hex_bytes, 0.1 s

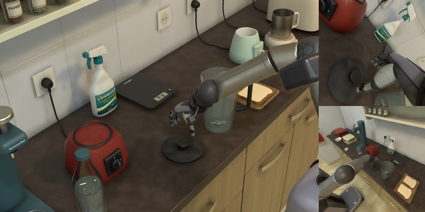R 38 879 1107, 0 100 0, -72 0 70, 70, tips 13 -2 105, 18 81 105, 3 81 105, -10 81 102. Camera 1853, -2 58 81, 100 4 0

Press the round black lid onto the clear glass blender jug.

8017FD8658008008002418028268098017E48058007EC800800800800
